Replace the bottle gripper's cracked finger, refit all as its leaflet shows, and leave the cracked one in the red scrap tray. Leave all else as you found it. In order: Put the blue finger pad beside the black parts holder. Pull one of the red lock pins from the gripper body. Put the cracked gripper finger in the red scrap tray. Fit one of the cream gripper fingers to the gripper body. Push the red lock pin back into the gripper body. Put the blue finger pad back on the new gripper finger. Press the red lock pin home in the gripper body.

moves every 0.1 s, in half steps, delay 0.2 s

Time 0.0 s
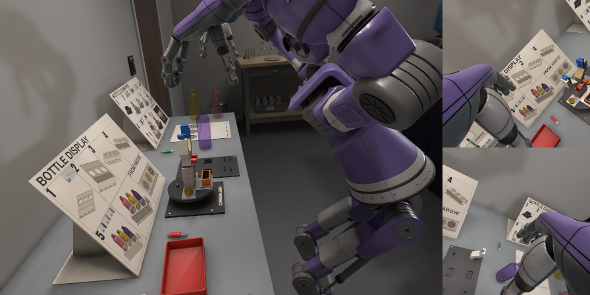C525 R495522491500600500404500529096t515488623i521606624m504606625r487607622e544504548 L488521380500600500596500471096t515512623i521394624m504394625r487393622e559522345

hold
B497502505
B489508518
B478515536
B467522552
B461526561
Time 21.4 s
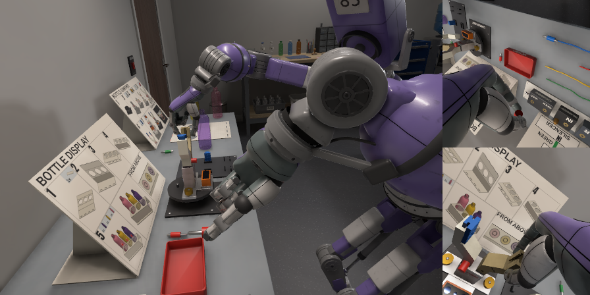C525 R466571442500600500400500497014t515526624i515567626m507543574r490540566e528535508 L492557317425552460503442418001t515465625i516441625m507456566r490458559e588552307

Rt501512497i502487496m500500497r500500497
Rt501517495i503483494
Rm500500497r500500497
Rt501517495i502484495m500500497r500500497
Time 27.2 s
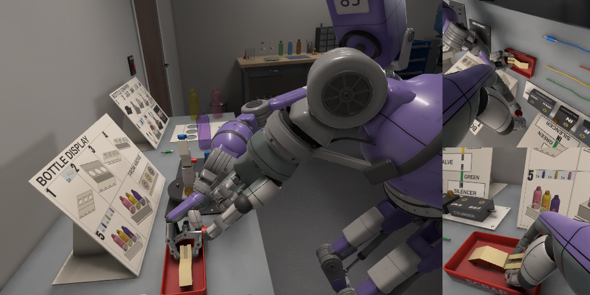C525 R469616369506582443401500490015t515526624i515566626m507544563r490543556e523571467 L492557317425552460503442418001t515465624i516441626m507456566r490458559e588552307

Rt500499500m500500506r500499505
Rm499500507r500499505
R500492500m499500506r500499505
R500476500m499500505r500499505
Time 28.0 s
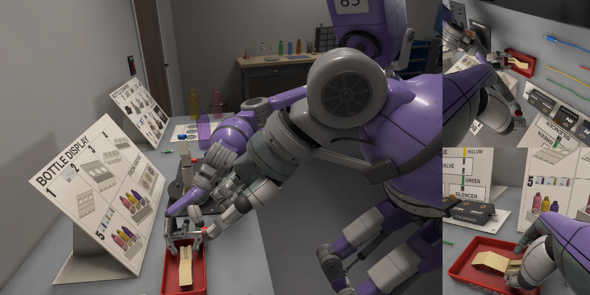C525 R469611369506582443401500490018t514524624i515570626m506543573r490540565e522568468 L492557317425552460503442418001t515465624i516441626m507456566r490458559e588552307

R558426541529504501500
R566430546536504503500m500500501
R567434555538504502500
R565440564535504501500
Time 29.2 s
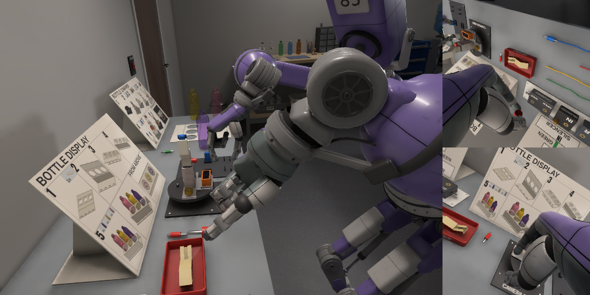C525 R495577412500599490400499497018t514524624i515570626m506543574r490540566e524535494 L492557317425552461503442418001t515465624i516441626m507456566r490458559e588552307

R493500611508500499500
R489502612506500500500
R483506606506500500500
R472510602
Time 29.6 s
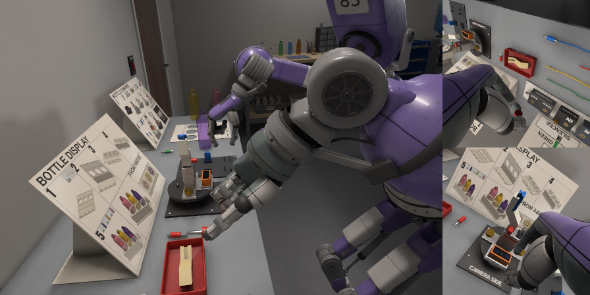C525 R495577433500600495400499497018t514524624i515570626m506543574r490540566e531535515 L492557317425552461503443418001t515465624i516441626m507456566r490458559e588552307

R459514601504500498500
R448518596504500498500e540520551
R440522587e532514537
R431524580503500501500
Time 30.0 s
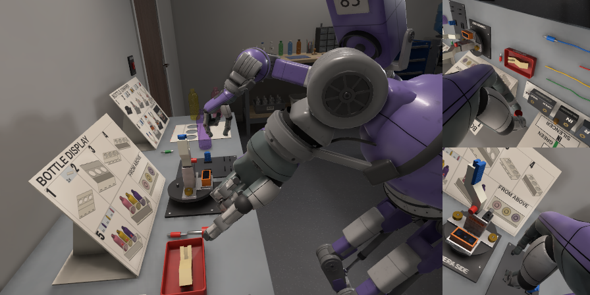C525 R488579460500600498400500497018t514524624i515570626m506543574r490540566e541540532 L492557317425552461503442418001t515465624i516441626m507456566r490458559e588552307

R425524576
R424526574
R424528574
R430526567501498502500
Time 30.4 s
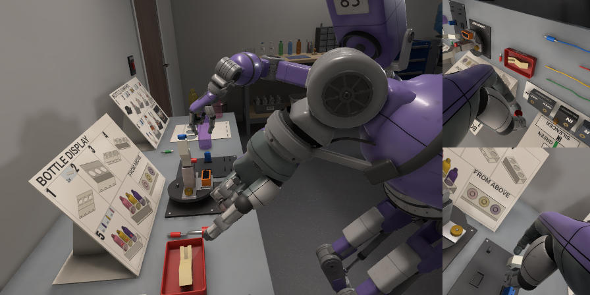C525 R474584478501600500400501496018t514524624i515570626m506543574r490540566e546544537 L492557317425552460503442418001t515465624i516441626m507456566r490458559e588552307

R444520553
R459514536
R477508518
R490504508
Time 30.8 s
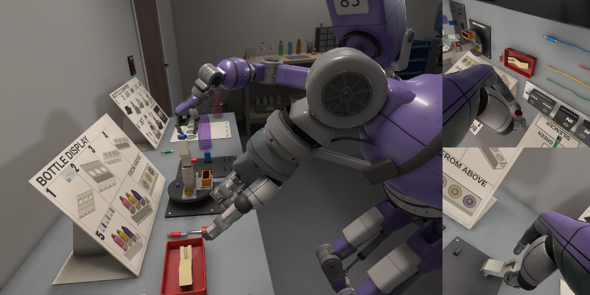C525 R459589493501600500400501495018t514524624i515570626m506543574r490540566e545548537 L492557317425552460503442418001t515465624i516441626m507456566r490458559e588552307

R498500501
hold
hold
R500512500t501497500i500503499
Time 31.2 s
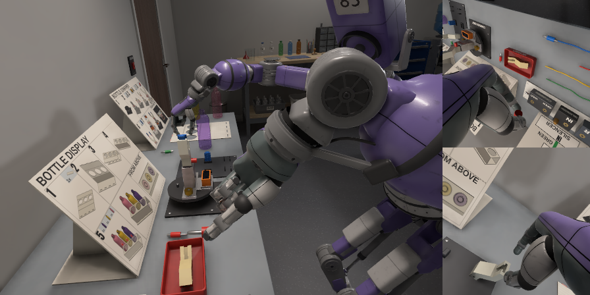C525 R456590495500600500400500495018t514524624i515570626m506543574r490540566e544548536 L492557317425552460503442418001t515465624i516441626m507456566r490458559e588552307

R500524500
R498534501i500502500
R498536501
R500534500
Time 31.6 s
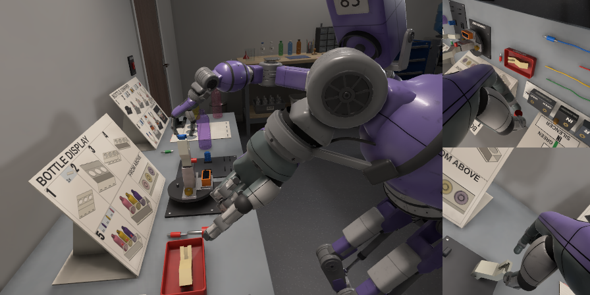C525 R456593495500600500400500496021t515522624i515572625m506543574r490540566e544549537 L492557317425552460503442418001t515465624i516441626m507456566r490458559e588552307

R500530500
R500528500
R500524500
R500514500
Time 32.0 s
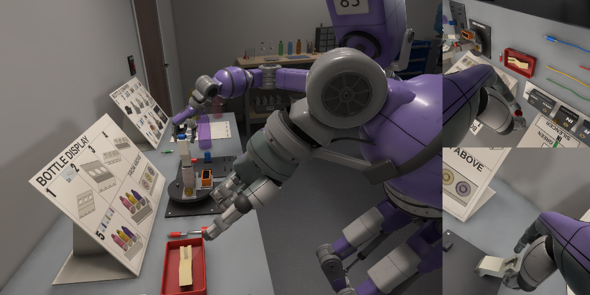C525 R456600495500600500400500496023t515521624i515573626m506543574r490540566e544552537 L492557317425552460503442418001t515465624i516441626m507456566r490458559e588552307

hold
hold
Rt500503500i500497500
Rt500505500i500495500
Ri500495500
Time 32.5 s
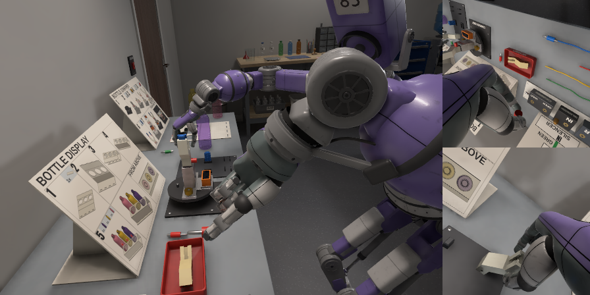C525 R456603495500600500400500496023t515521624i515573626m506543574r490540566e544554537 L492557317425552460503442418001t515465624i516441626m507456566r490458559e588552307

Rt500504500i500494500
Rt500503500i500494500
Rt500503500i500494500
Rt499504500i500494500
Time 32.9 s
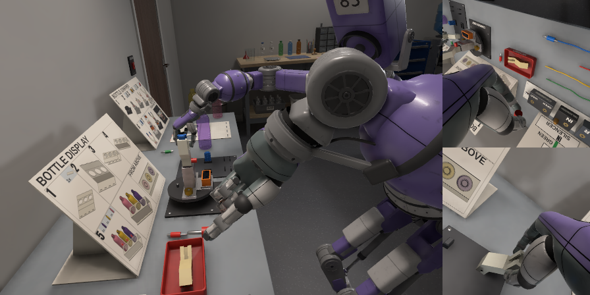C525 R456603495500600500400500496014t515526624i515567626m506543574r490540566e544554537 L492557317425552460503442418001t515465624i516441626m507456566r490458559e588552307

Rt500503499i501495498
Rt501510497i502490496m500500497r500500498
Rt502517495i503484494r500500497
Rm500500497
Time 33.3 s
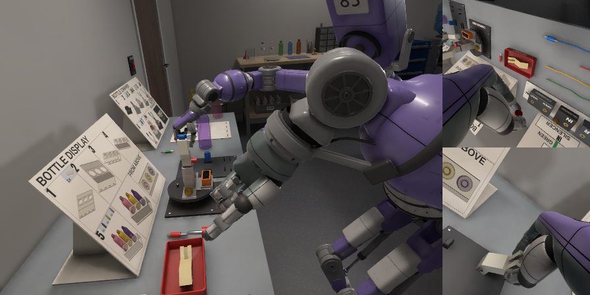C525 R456603495500600500400500496012t515526624i515564626m506543574r490540566e544554537 L492557317425552460503442418001t515465624i516441626m507456566r490458559e588552307

Rm500500497r500500497
Rm500500497r500500497
Rm500500497
Rm500500497r500501497
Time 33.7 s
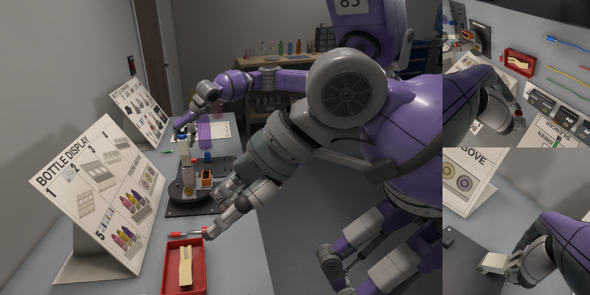C525 R456603495500600500400500496011t516528624i516563625m506543571r490540563e544554537 L492557317425552460503442418001t515465624i516441626m507456566r490458559e588552307

R500498500
R500488500m500500497r500501497
R500474500
R500456500m500500497r500501498
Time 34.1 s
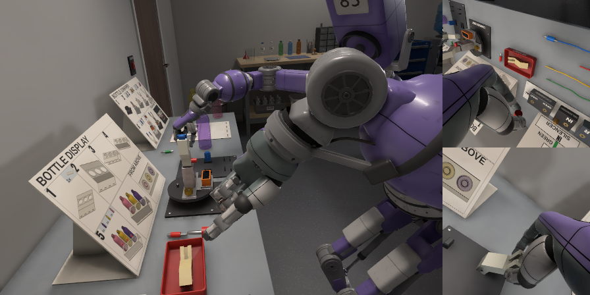C525 R456603495500600500400500496011t516528624i516563625m506544567r490541559e544554537 L492557317425552460503442418001t515465624i516441626m507456566r490458559e588552307

R502442495e502472499
R507428474e494466491
R513422452497500499500m500501499r500501499e484466483
R517418435e481464475
